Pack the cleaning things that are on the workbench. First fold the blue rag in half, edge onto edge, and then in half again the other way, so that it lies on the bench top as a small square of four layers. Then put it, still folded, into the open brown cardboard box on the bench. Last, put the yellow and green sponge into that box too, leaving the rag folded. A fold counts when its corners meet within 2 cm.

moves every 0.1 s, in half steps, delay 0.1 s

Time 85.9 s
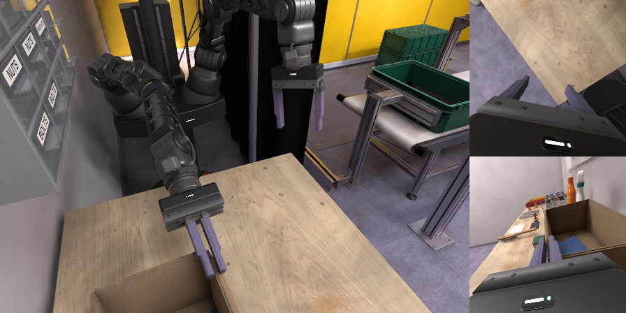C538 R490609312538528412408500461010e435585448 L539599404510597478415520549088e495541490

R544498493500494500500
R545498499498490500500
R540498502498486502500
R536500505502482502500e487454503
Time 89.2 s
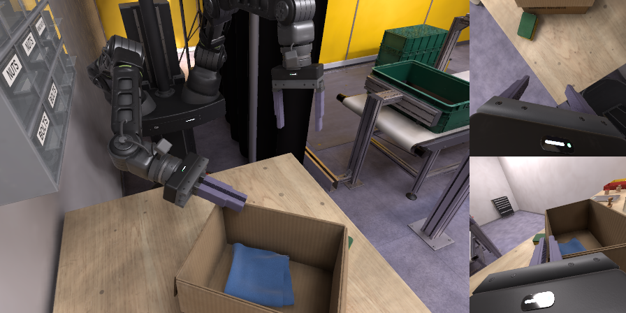C538 R502609352591529470468500405010e427566449 L539599404510597478415520550088e495541490

R498504567500486500500
R498506567500488500500
R497506565e491442543
R495504564500496502500e490442547
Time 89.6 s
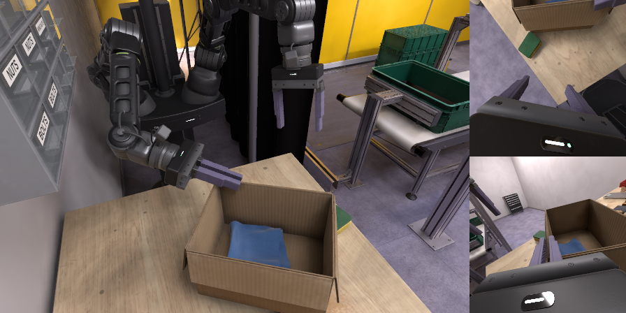C538 R500609367593529478477500403010e426557455 L539599404510597478415520550088e495541490

R495504564
R495504560
R497504553
R496504540500500500500 L506504493500498500500
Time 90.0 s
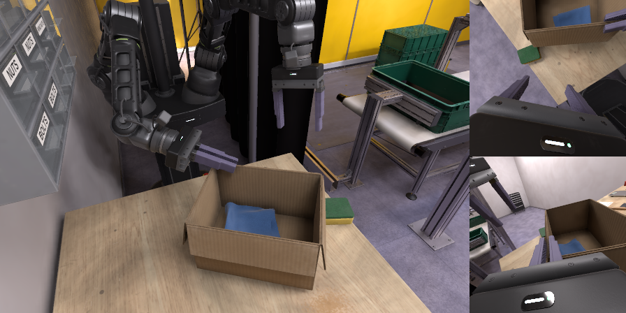C538 R498609382593529478478500403010e426547464 L539599404510597478415520550088e495542490

R481504521500508502500 L507516485500494500500
R468504507502516502500e472456537 L509532475498490502500
R458504516502522502500e466448552 L509544465497486503500
R455504531499528504500e456440571 L513552460497484505500
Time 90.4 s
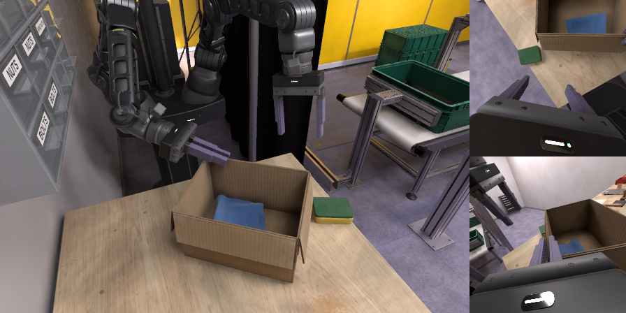C538 R492609387591530470469500405010e423541471 L539604401510597478412519544088e495543488

R458506544501532504500e450440581 L513558456495482503500
R463506549503532505500e449446585 L515560456493480503500
R465508548501530504500e452456582 L514560454493480503500
R470508543502528502500e459468577 L513556456495482503500
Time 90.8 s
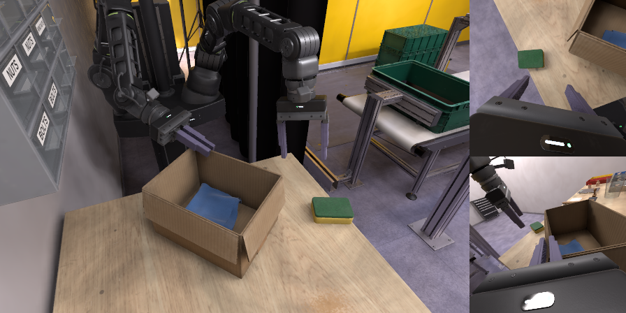C538 R481609397580533450447500415010e417531487 L542616393511597476406518531088e497551481

R477510532502522500500e470478565 L512546462495484503500
R483510521500516502500 L512536470495488503500
R492508509 L508520479498494502500
R500508502500502502500
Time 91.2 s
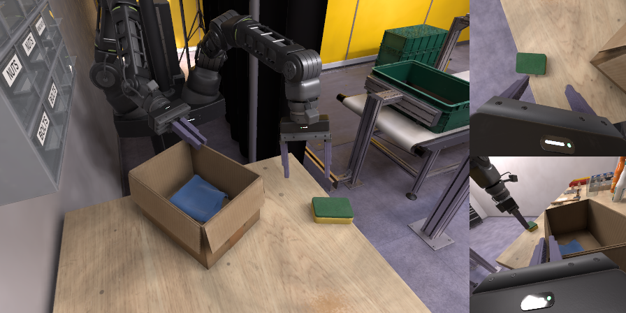C538 R476610404571534438434500425010e416528500 L543626387511596475403516520088e499560475

hold
L504502493
R503508497502500502516 L506504491498500500522
L517508485495498503500
